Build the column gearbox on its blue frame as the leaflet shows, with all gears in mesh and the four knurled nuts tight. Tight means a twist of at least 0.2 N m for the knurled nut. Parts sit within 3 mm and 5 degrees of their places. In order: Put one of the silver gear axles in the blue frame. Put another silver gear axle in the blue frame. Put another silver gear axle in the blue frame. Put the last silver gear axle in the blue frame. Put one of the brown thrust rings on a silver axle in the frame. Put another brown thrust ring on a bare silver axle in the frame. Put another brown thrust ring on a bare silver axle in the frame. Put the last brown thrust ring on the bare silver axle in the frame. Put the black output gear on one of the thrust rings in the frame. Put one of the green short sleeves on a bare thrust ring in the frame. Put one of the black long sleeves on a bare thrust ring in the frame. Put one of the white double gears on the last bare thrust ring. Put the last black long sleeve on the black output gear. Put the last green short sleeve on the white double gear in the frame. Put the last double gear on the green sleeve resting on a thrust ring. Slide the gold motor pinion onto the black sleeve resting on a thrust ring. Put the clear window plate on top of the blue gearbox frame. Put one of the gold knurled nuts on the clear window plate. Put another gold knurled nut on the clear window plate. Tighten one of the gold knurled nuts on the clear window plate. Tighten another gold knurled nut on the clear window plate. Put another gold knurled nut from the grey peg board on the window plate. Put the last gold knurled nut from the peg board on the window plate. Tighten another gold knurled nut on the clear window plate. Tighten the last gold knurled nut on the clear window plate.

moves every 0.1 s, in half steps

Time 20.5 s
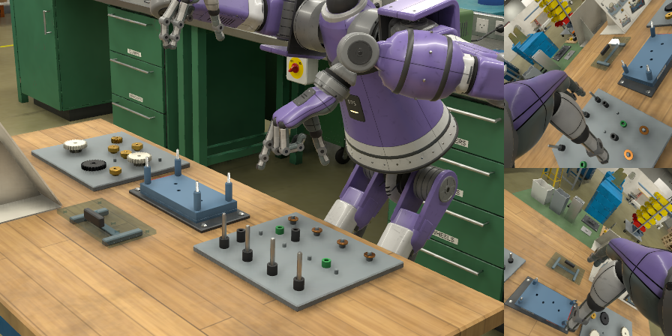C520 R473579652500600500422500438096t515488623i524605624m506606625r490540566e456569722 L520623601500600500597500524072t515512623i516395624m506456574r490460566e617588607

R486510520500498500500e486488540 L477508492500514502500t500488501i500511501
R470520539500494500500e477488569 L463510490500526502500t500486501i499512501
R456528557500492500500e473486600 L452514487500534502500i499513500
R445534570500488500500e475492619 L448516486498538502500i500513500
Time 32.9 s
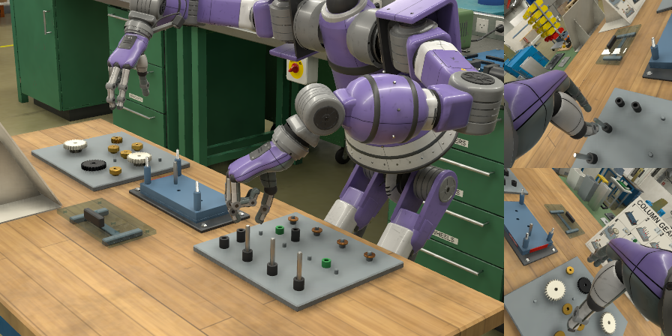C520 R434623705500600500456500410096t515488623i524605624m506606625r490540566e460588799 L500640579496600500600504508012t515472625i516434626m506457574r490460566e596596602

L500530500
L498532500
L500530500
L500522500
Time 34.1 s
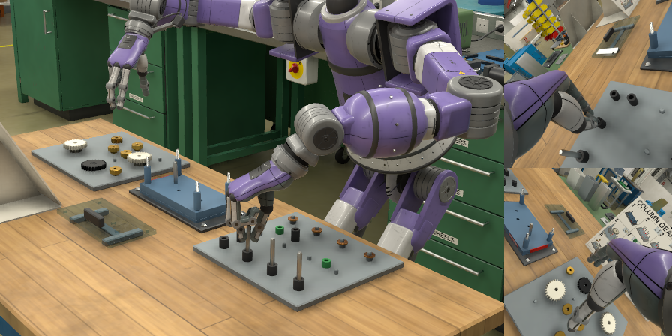C520 R434623705500600500456500410096t515488623i524605624m506606625r490540566e460589799 L500648579496600500600504508000t515465625i516445626m506457574r490460566e596598602

Lt501491496i502509496m500500497r500500497
hold
Li501508497m500500497r500500497
L500498500t501492498m500500497r500500497
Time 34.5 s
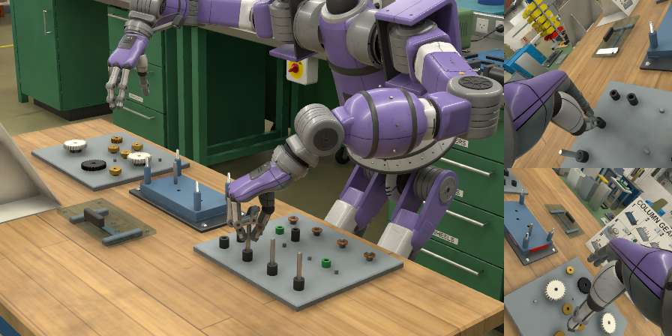C520 R434623705500600500456500410096t515488623i524605624m506606625r490540566e460589799 L500648579496600500600504508000t515464624i517446625m506457571r490460562e596598602

L500490500m500500497
L500478500m500500497r500500497
L500464502
L498448504m500500497r500499497
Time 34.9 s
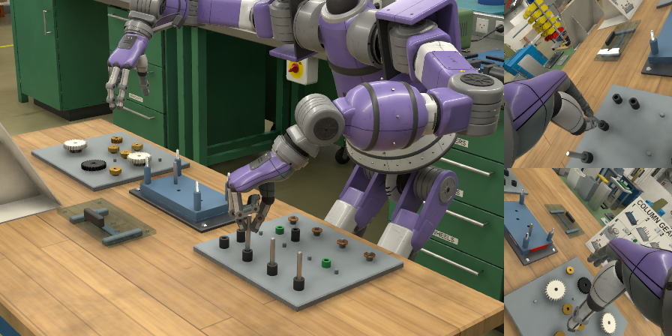C520 R434623705500600500456500410096t515488623i524605624m506606625r490540566e460589799 L500643579496600500600504508000t515464624i516446625m506456568r490460559e596596602

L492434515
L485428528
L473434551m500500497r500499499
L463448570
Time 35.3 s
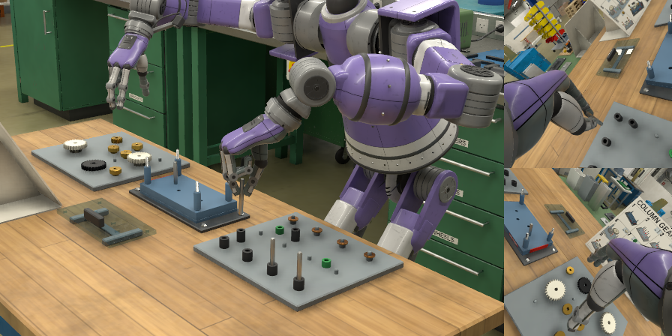C520 R434623705500600500456500410096t515488623i524605624m506606625r490540566e460589799 L497630585496600500600504508000t515464624i516446625m507456565r490459557e595593601

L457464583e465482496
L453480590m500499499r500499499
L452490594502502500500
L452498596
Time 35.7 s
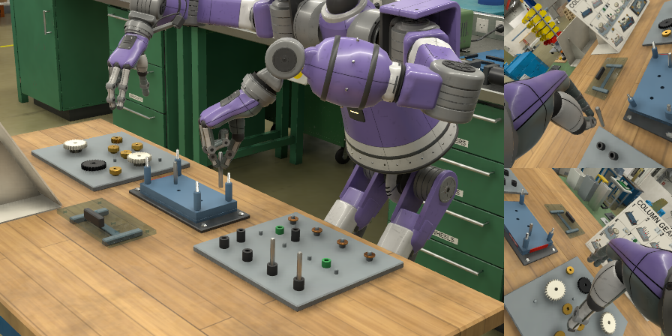C520 R434623705500600500456500410096t515488623i524605624m506606625r490540566e460589799 L486624607496600500600504508000t516461623i517449624m507455563r490458556e586590601

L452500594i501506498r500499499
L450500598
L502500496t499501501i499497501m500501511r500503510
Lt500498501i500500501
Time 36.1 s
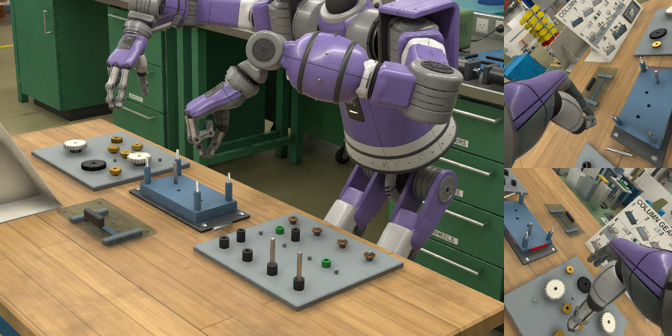C520 R434623706500600500456500410096t515488623i524605624m506606625r490540566e460589799 L480625618496600500600504507000t515461624i517449624m507456565r490458557e578591601

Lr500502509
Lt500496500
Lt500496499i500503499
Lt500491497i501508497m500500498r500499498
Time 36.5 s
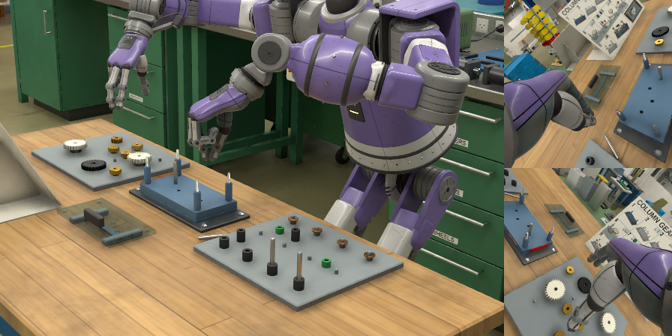C520 R434623706500600500456500410096t515488623i524605624m506606625r490540566e460589799 L482625614496600500600504507000t515460625i516448626m507456574r490460566e580591601

Lt501490497i502510497m500500497r500500497
Lt501492497i501509497
L499504494500506500500t501498499i501502499m500500499r500501500
L497506490500512500500t500506500i499493500m500500502r500500502
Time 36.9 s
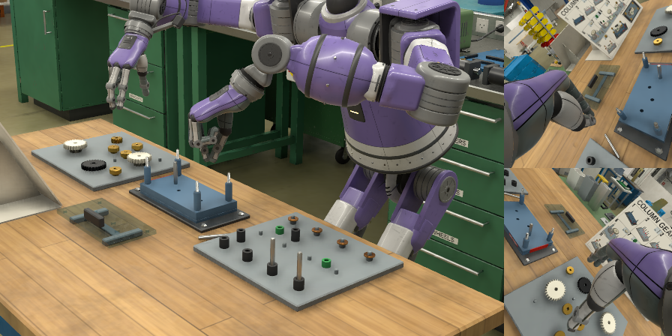C520 R434623705500600500456500410096t515488623i524605624m506606625r490540566e460589799 L482625613496600500600504504000t515460624i517448625m507456571r490460564e580592601

L497508488500520500500t500510500i498488500m500500503r500500503
L497508488500530500500t500510500i498489500
L495508489500534498500
L495508489500536498500
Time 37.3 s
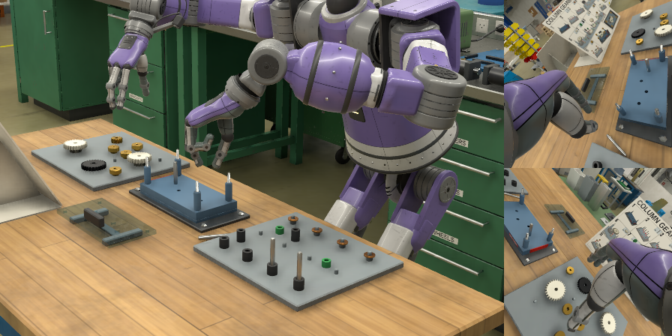C520 R434623705500600500456500410096t515488623i524605624m506606625r490540566e460589799 L481627611497600501598503483008t515470624i515437625m507456574r490460566e579593601

L497508488500538500500i500499500e484502502
L497510488498538500500
L497510488498538500500
L497512490500536498500
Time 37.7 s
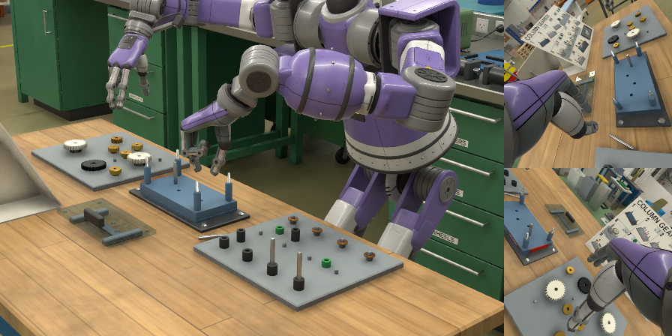C520 R434623705500600500456500410096t515488623i524605624m506606625r490540566e460589799 L481629608498600501590503456009t515470624i515437625m507456574r490460566e575594602

L497512492500536498500
L497512492498536498500
L497512492498536500500
L497514494498538500500
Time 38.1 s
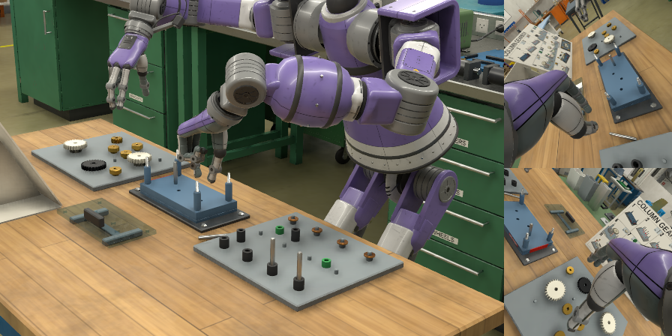C520 R434623705500600500456500410096t515488623i524605624m506606625r490540566e460589799 L480632607498600501574502433009t515470624i515437625m507456574r490460566e568596603

L500516496498538498500
L500514496498536498500
L498514498498536498500
L498514498498538500500
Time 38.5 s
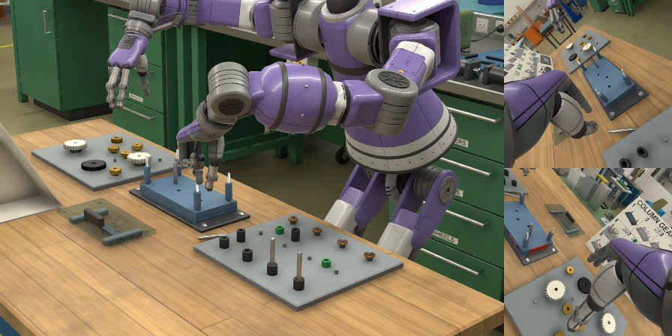C520 R434623705500600500456500410096t515488623i524605624m506606625r490540566e460589799 L480635606500600501553501415009t515470624i515437625m507456574r490460566e559597606

L498514498498538500500e459492515
L500514498498534498500
L500516500498532498500
L500516500500528500500
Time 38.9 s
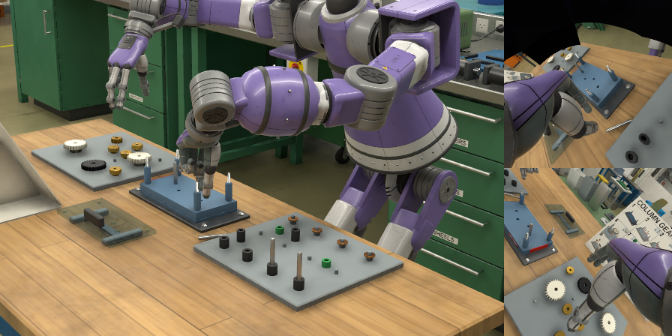C520 R434623705500600500456500410096t515488623i524605624m506606625r490540566e460589799 L480638606500600500530500405009t515470624i515437625m507456574r490460566e551596609

L500516498500520500500
L500518500498510498500
L500528500
L500542500500500500500
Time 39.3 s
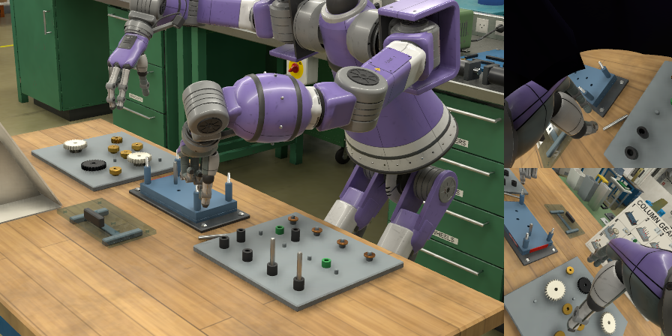C520 R434623705500600500456500410096t515488623i524605624m506606625r490540566e460589799 L480642606500600499523499403009t515470624i515437625m507456574r490460566e547597611

L500554500
L500552500
L500538500
L500524500
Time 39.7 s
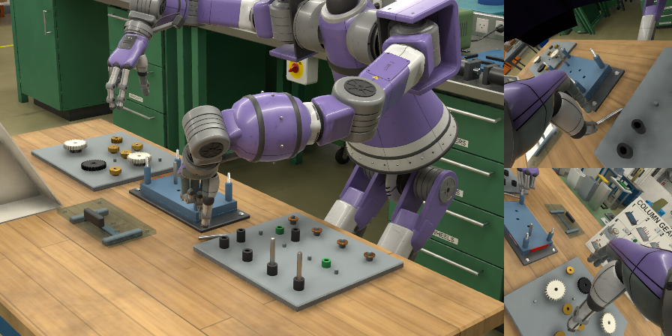C520 R434623705500600500456500410096t515488623i524605624m506606625r490540566e460589799 L480653606500600500524500403009t515470624i515437625m507456574r490460566e547602612

L500512500
hold
hold
L500504500500502500500
L500512500
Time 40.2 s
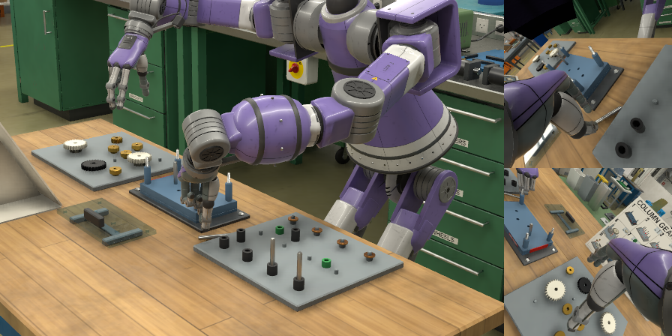C520 R434623705500600500456500410096t515488623i524605624m506606625r490540566e460589799 L480654606500600500524500403009t515470624i515437625m507456574r490460566e547603613

L500520500
L500524500
L498520502
L498514502500502500500
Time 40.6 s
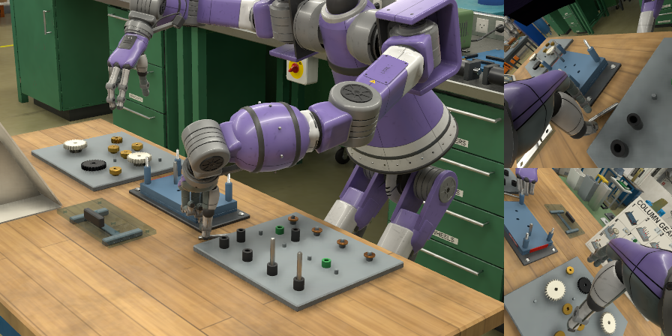C520 R434623705500600500456500410096t515488623i524605624m506606625r490540566e460589799 L480658606500600500523500403009t515470624i515437625m507456574r490460566e546605613

L500508500
hold
hold
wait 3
L500502500500498500500
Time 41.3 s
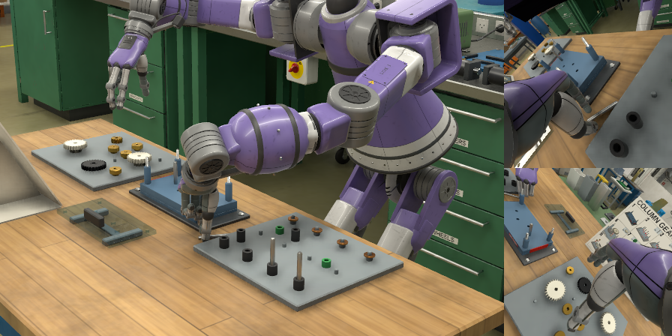C520 R434623705500600500456500410096t515488623i524605624m506606625r490540566e460589799 L480659606500600500522500402009t515470624i515437625m507456574r490460566e545605614

L500504500
L500504500
hold
L498502500
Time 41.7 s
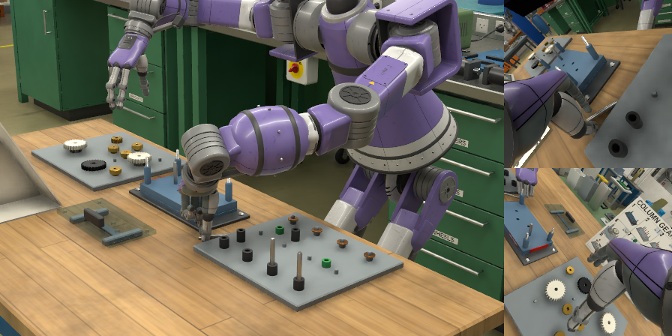C520 R434623705500600500456500410096t515488623i524605624m506606625r490540566e460589799 L480660606500600500523500403009t515470624i515437625m507456574r490460566e546606614

L500504500
hold
L500500500
hold
hold
Li499499500
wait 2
Lt500495500i500504500
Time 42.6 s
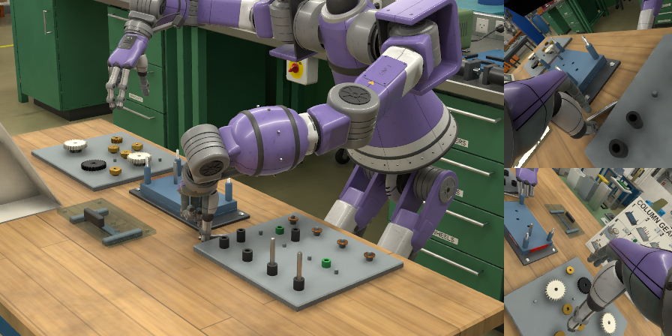C520 R434623705500600500456500410096t515488623i524605624m506606625r490540566e460589799 L480660606500600500523500403009t515470624i515437625m507456574r490460566e545606614

hold
hold
Lt500496500i501505500
Lt500496500i501505500
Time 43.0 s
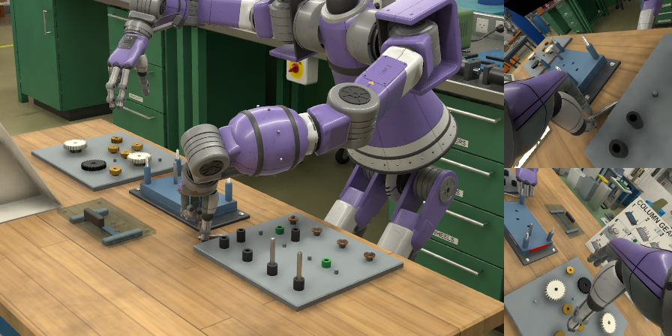C520 R434623705500600500456500410096t515488623i524605624m506606625r490540566e460589799 L480660606500600500523500403002t515465624i516441625m507456574r490460566e545606614

Lt500496500
Lt500496500i500505500
Lt500500499i500502500
Lt501496498i501505498m500500499r500500499
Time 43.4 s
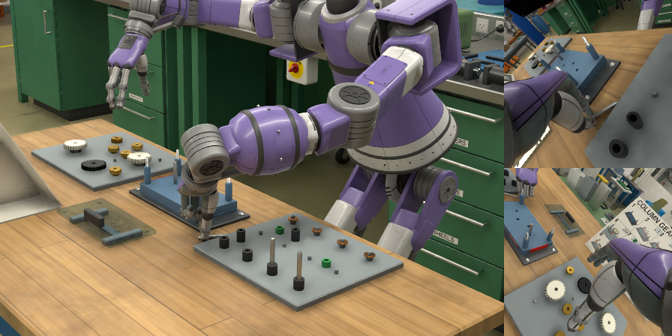C520 R434623705500600500456500410096t515488623i524605624m506606625r490540566e460589799 L480660606500600500523500403000t515463624i516445626m507456574r490460566e545606614

Lt501495498i501505497m500500497r500500497
Lt501494499i501505498
Lt500494499m500500497r500500497
Lm500500497r500500497
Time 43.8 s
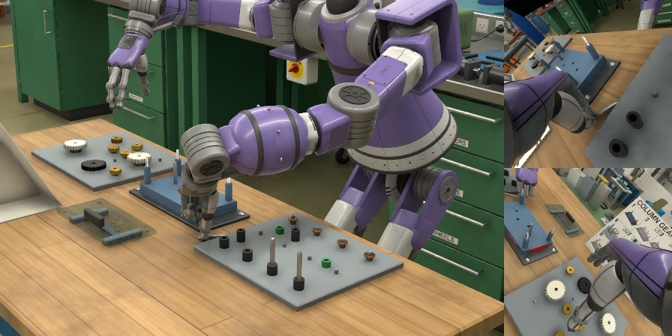C520 R434623705500600500456500410096t515488623i524605624m506606625r490540566e460589799 L480660606500600500523500403000t515461624i516446625m507456571r490460563e545606614

Lm500500497
Lm500500497r500499497
hold
hold
L498502500
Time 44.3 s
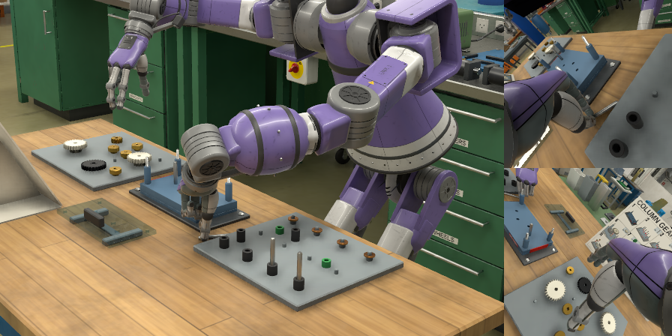C520 R434623705500600500456500410096t515488623i524605624m506606625r490540566e460589799 L480660606500600500523500403000t515461624i517446625m507456567r490459559e545605614

L494502499
L488502499
L484502498
L482502498500494500500
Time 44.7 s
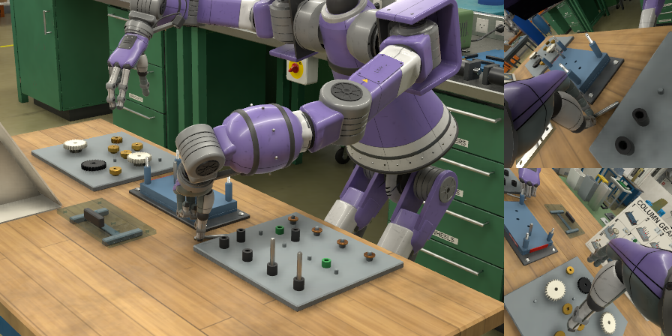C520 R434623705500600500456500410096t515488623i524605624m506606625r490540566e460589799 L477660606500600500523500403000t515461624i517446625m507456567r490459559e542605616

L480502498500488500500
L477502496498482500500
L476502499498476500500
L480502498500474500500
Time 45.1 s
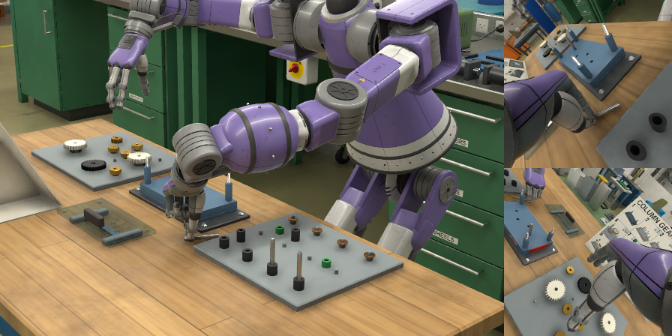C520 R434623705500600500456500410096t515488623i524605624m506606625r490540566e460589799 L473660605500600499537499407000t515461624i517446625m507456567r490459559e540604617

L484502498502474500500
L486502498500480500500
L490502499500488500500
L496502500500494500500
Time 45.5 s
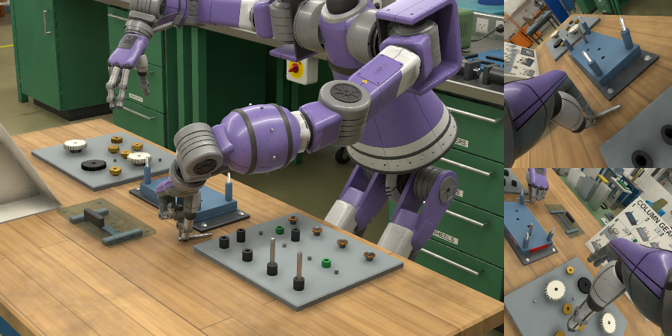C520 R434623705500600500456500410096t515488623i524605624m506606625r490540566e460589799 L470660605501600500548499413000t515460624i517446625m507456567r490459559e541605616

hold
hold
hold
Lt500498499i500502499
L500500500t500501500i500501500
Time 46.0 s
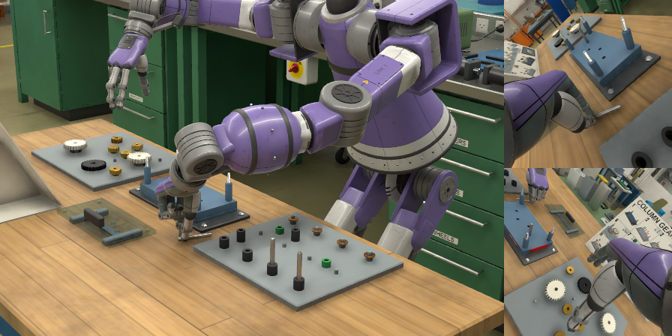C520 R434623705500600500456500410096t515488623i524605624m506606625r490540566e460589799 L470660605501600500549499413000t515461624i517446625m507456567r490459559e542605616

Li500499500
L500498498t500502500i500498500
L500494498t500502500i500497500
L500488500t500503500i499497500
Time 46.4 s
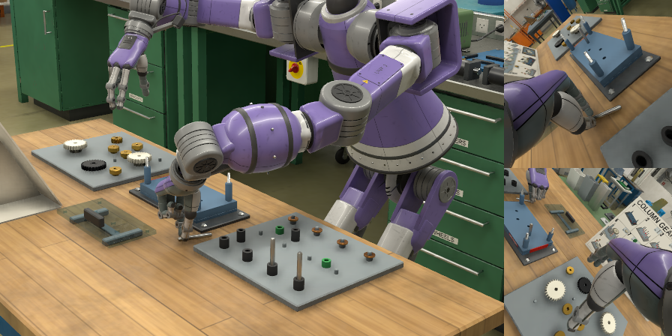C520 R434623705500600500456500410096t515488623i524605624m506606625r490540566e460589799 L470659605501600500549499413000t514463624i517444625m507456567r490459559e542605616

L500478502t500509500i499491500m500500502r500501503
L500474500i499491500m500501504r500501504
L500476500r500501505
L500484500m500501504r500500504
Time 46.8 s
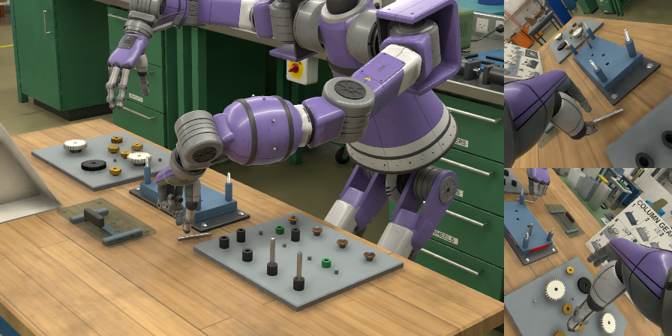C520 R434623705500600500456500410096t515488623i524605624m506606625r490540566e460589799 L470654605501600500549499413010t514471624i516435625m507457571r490460564e543603615

L500492500
hold
Lm499499502
hold
Lt500501500
Lt500505501i499494501
Lt500517503i499481503
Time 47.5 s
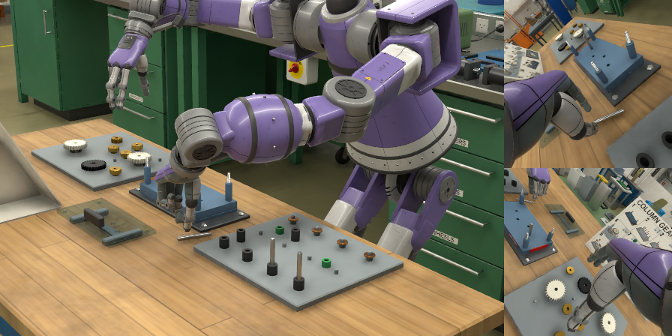C520 R434623705500600500456500410096t515488623i524605624m506606625r490540566e460589799 L470654605501600500549499413013t514473624i515433625m506457574r490460566e543603615

Lt500530501i499468500
Lt500534498i500467497
Lt501526497
hold
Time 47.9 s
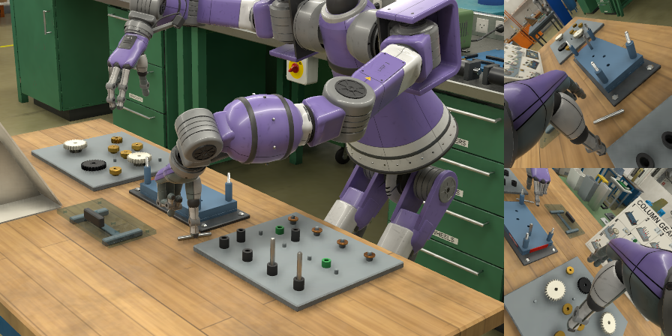C520 R434623705500600500456500410096t515488623i524605624m506606625r490540566e460589799 L470654605501600500549499413066t515507624i515397625m506456574r490460566e543603615

hold
hold
L500492500500504500500t499494501i500502501
L500484502500508502500t499488502i500508502
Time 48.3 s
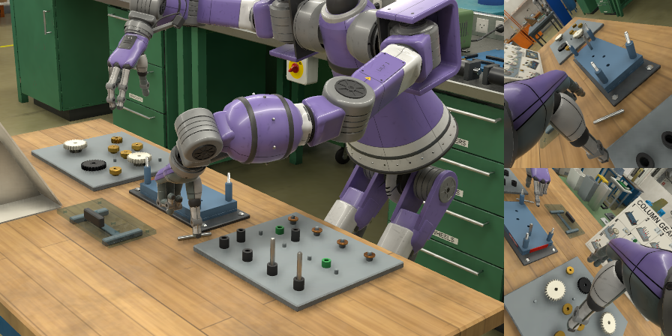C520 R434623705500600500456500410096t515488623i524605624m506606625r490540566e460589799 L470653605501600500548499412071t515511623i515395624m506456574r490460566e542603615

L500484504500512502500t500485501i500512502
L503494506500516500500t500486495i500511500
L503512506500516500500t500489491
L502528504500514500500t501488484
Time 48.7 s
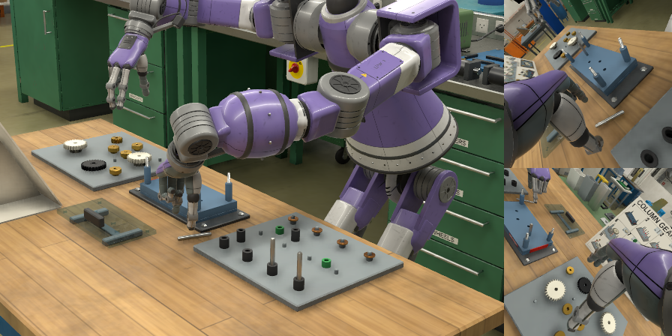C520 R434623705500600500456500410096t515488623i524605624m506606625r490540566e460589799 L471652606500600500539500408045t515493620i515410626m506456574r490460566e540601616

L502530502t501491487i500505491
L500522500t501489490i500511483
L500512500t501490496i501511483
Li502509489
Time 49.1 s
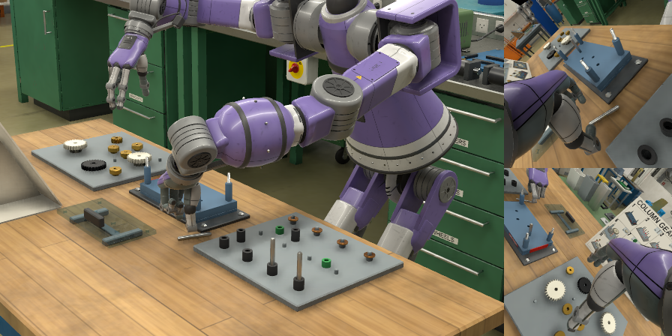C520 R434623705500600500456500410096t515488623i524605624m506606625r490540566e460589799 L471657606500600500536500407029t516481607i515420614m506456574r490460566e538603618

Lt501495500i502510497
Lt500495500i501511500
L500500500500502500500t500503500i500501500
Lt500501499i500500499m500500497r500500498
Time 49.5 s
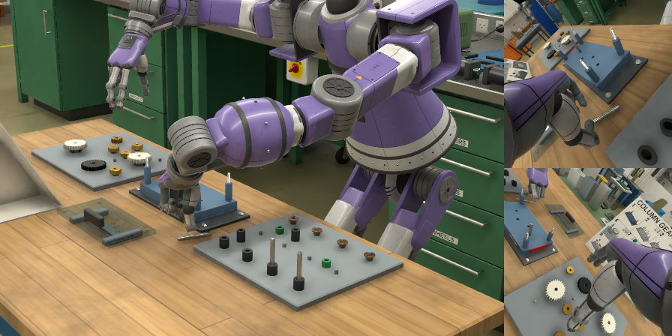C520 R434623705500600500456500410096t515488623i524605624m506606625r490540566e460589799 L471657606500600500535500406016t517474607i517431608m506456574r490460566e538603619

L498502500t500502500i500503500m501500500r500500501
L500508500t500497500r500500501
L502514500t500496500m500500502
L502524500t500496500i500502500
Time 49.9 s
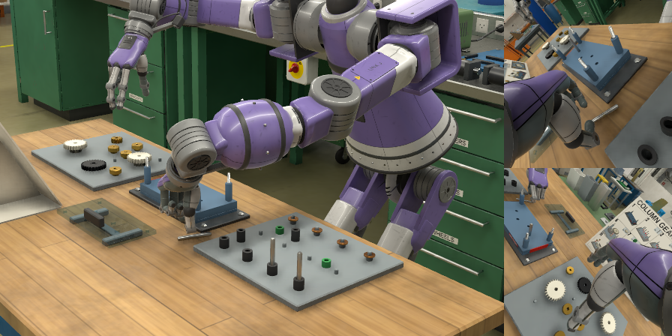C520 R434623705500600500456500410096t515488623i524605624m506606625r490540566e460589799 L471658606500600500535500406014t517474606i517434608m507457574r490460566e537604619

L502528500t500499499i500502499m500500499r500500499
L502524502t500501500i500501500m500500499r499500500
L502518502i500501500m500500499r499500500
Lt500498499i500503499m500500498r500500498
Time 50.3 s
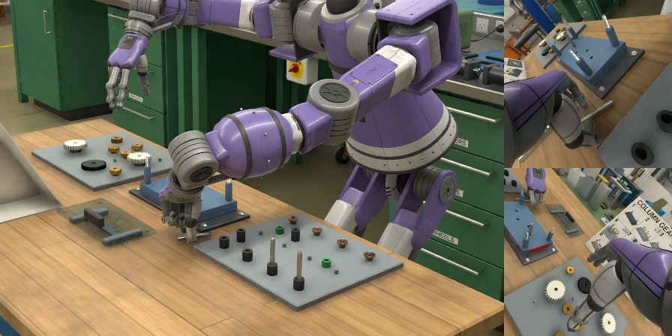C520 R434623705500600500456500410096t515488623i524605624m506606625r490540566e460589799 L471663606500600500535500406013t517473606i517435608m506457573r490460566e537606620

L500502500t501500500i500501500m500500501r501500500
Lt500497499i500503499m500500499r501500499
Lt501499501i500498501m500500502r500500501
Lt500499501
L500502500
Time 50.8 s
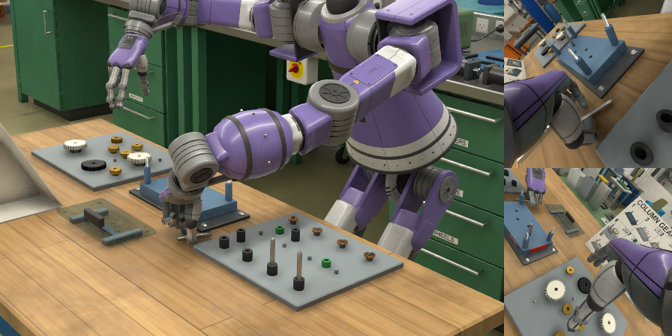C520 R434623705500600500456500410096t515488623i524605624m506606625r490540566e460589799 L471664606500600500535500406010t518471606i518435608m506457574r490460566e537606620

L502504500
hold
L500502500
L500504500
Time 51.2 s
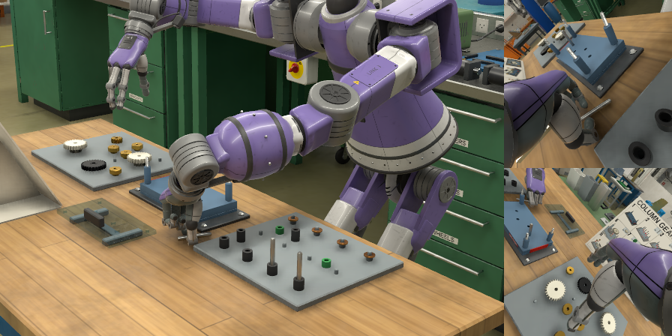C520 R434623705500600500456500410096t515488623i524605624m506606625r490540566e460589799 L472665606500600500535500406011t518471607i518435608m506457574r490460566e537606620

L500504500
L500504500
L500504500
L500506500
L500500500
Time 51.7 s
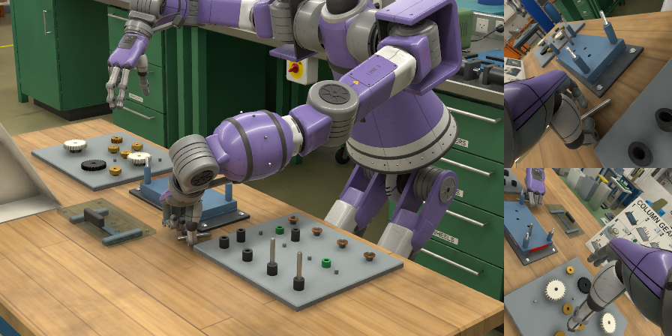C520 R434623705500600500456500410096t515488623i524605624m506606625r490540566e460589799 L471665606500600500535500406011t518471607i518435607m506457574r490460566e537606620

hold
Li499500500
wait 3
Lt500498499i500502500
Lt500495499i501505500
L500502500t500495500
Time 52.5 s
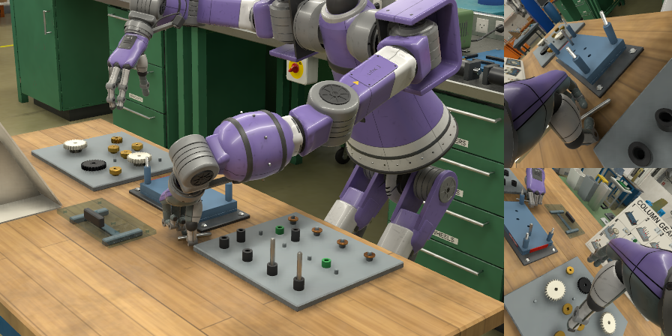C520 R434623705500600500456500410096t515488623i524605624m506606625r490540566e460589799 L472665606500600500535500406008t518470606i518437608m506457574r490460566e537606620

Li501505500
Li500505500
Lt500499500
L500502498t500498500i500504501
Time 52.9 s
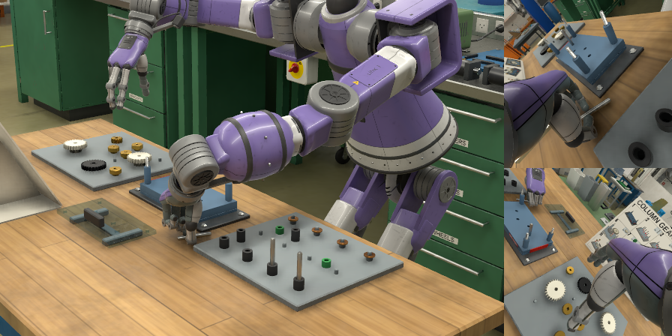C520 R434623705500600500456500410096t515488623i524605624m506606625r490540566e460589799 L472665606500600500535500406002t518466607i518442607m506457574r490460566e537607620

Lt500497500i501504501
Lt500497500i501504500
Lt500499500i501505500
Lt500499498i500502498m500500499
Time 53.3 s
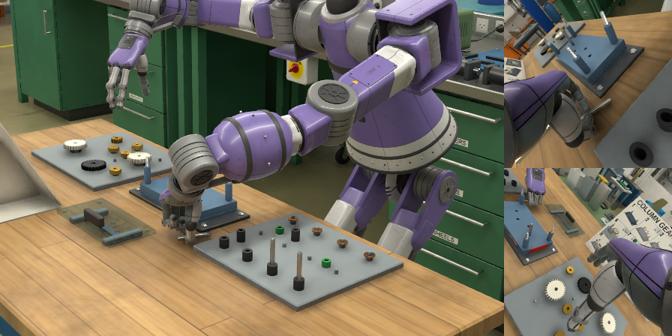C520 R434623705500600500456500410096t515488623i524605624m506606625r490540566e460589799 L471665606500600500535500406000t518464607i519446608m506457574r490460566e536606621

Lt500497498i500503498m500500497r500500497
Li500502498
Lt501495498i501504499m500500497r500500497
Lm500500497r500500497
